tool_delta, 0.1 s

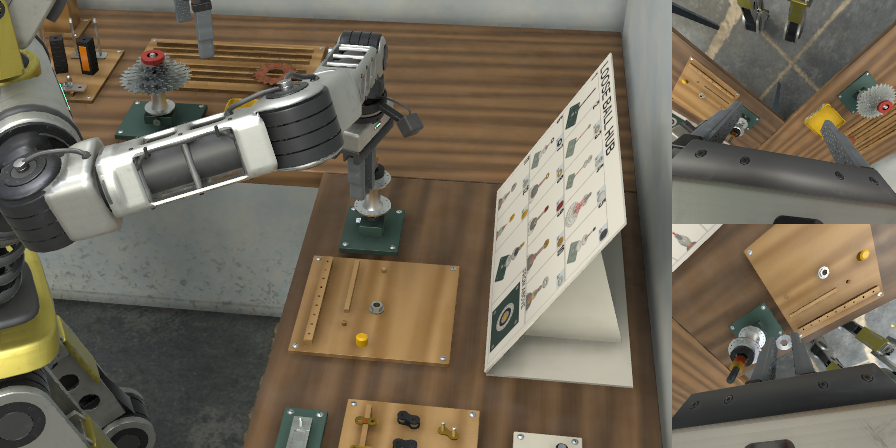R 11 912 1318, -1 100 0, -46 0 -89, 21. L -222 722 1439, 0 100 0, -37 0 93, 110. Base. Camera 1046, -2 60 80, 100 3 0

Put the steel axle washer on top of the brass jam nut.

R490464465501501468498 L500500500 B500500500
